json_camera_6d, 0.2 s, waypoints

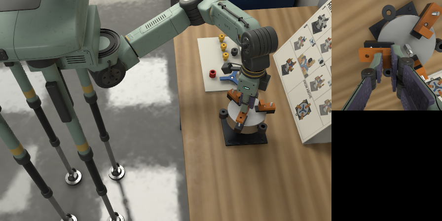R 239 -17 1059, 4 61 79, 46 -71 53, 11. Base. Camera 1009, -4 -61 -79
{"arm": {"position": [0.239, -0.017, 1.059], "rotation": [-0.887, -0.341, 0.312, 0.461, -0.713, 0.529], "gripper": 0.011}, "base": [0.000, 0.000, 0.000]}

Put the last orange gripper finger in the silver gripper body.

{"arm": {"position": [0.240, 0.002, 1.083], "rotation": [-0.887, -0.341, 0.311, 0.460, -0.713, 0.529], "gripper": 0.000}, "base": [0.000, 0.000, 0.000]}
